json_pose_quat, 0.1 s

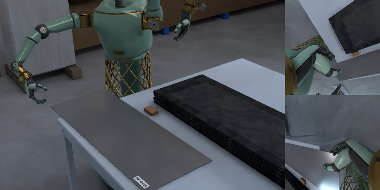R 462 -274 73, 15 98 -11, 34 -16 -93, 40, tips 13 13 104, 18 65 105, 3 66 105. L 238 311 303, 75 -48 -45, 51 -1 86, 39, tips 12 -14 104, 18 -65 105, 3 -66 105. Camera 1995 542 904, -87 -20 -45, -20 98 -4
{"right": {"position": [0.462, -0.274, 0.073], "rotation": [0.643, -0.742, -0.079, -0.173], "gripper": 0.040, "thumb": [0.013, 0.013, 0.104], "index": [0.018, 0.065, 0.105], "middle": [0.003, 0.066, 0.105]}, "left": {"position": [0.238, 0.311, 0.303], "rotation": [0.489, 0.686, 0.506, 0.187], "gripper": 0.039, "thumb": [0.012, -0.014, 0.104], "index": [0.018, -0.065, 0.105], "middle": [0.003, -0.066, 0.105]}}

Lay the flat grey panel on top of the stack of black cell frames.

{"right": {"position": [0.446, -0.287, 0.046], "rotation": [0.649, -0.747, 0.002, -0.148]}, "left": {"position": [0.227, 0.301, 0.294], "rotation": [0.553, 0.664, 0.474, 0.171], "thumb": [0.012, -0.013, 0.104]}}
